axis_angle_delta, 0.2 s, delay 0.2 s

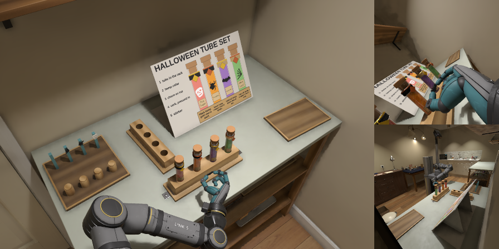R 345 -399 105, 99 -10 0, -10 -99 0, 12, tips 14 22 91, 14 55 92, 5 37 58. Base. Camera -73 -12 960, 55 -39 -74, -58 -82 0

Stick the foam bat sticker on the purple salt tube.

position: 1.5 -5.9 -0.3; rotation: -0.01 -0.03 -1.00 0.5; gripper: 0.9; thumb: 0.0 0.1 -0.1; index: 0.0 -0.3 -0.1; middle: 0.0 0.0 0.0
base: 0.0 0.0 0.0
